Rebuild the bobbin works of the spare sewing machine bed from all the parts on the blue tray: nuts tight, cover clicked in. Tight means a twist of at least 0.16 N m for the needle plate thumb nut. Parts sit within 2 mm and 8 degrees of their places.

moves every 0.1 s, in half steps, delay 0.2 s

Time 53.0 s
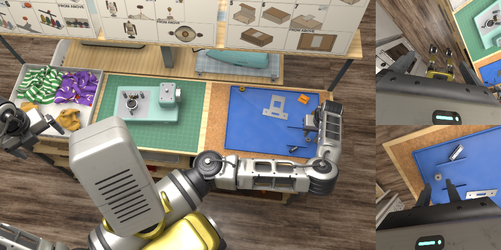C566 R601800363499600500401499515037e574718303 L381707326500600500580500560110e353685267

hold
hold
hold
R500500500
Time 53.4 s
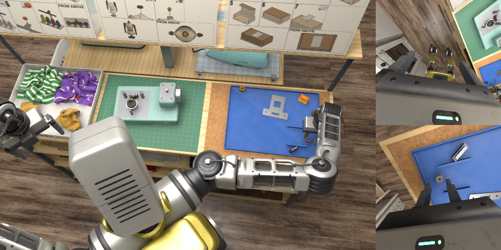C566 R601801363500600500401500515037e574718303 L381707326500600500580500560110e353684267

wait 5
R495514497
R491526494
R493526494
R497522497
hold
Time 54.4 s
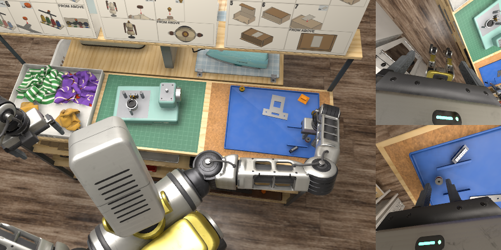C566 R600805362500600500401500515037e574719302 L381707326500600500580500560110e353684267

R500504500
hold
R500500500498500500463
R500500500
